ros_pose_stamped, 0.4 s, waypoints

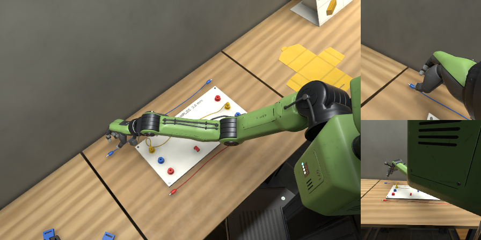R 720 -277 100, 41 22 -88, 76 -62 20, 16, tips 15 25 124, 16 68 125, 6 44 74, -10 40 66. Base. Camera 415 230 1104, 3 -51 -86, -100 4 -6
pose: {position: {x: 0.7196, y: -0.2775, z: 0.0998}, orientation: {x: -0.868, y: -0.435, z: -0.241, w: 0.005}}
gripper: {position: 0.0155}
thumb: {thumb_x: 0.0153, thumb_y: 0.0253, thumb_z: 0.1242}
index: {index_x: 0.0156, index_y: 0.0679, index_z: 0.1250}
middle: {middle_x: 0.0062, middle_y: 0.0437, middle_z: 0.0742}
ring: {ring_x: -0.0098, ring_y: 0.0404, ring_z: 0.0657}
base: {forward: 0.0000, left: 0.0000, turn_left: 0.000}

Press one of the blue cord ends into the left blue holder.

pose: {position: {x: 0.7488, y: -0.2827, z: 0.0487}, orientation: {x: -0.900, y: -0.300, z: -0.301, w: 0.100}}
gripper: {position: 0.0157}
thumb: {thumb_x: 0.0154, thumb_y: 0.0253, thumb_z: 0.1243}
index: {index_x: 0.0154, index_y: 0.0681, index_z: 0.1250}
middle: {middle_x: 0.0061, middle_y: 0.0436, middle_z: 0.0745}
ring: {ring_x: -0.0098, ring_y: 0.0404, ring_z: 0.0658}
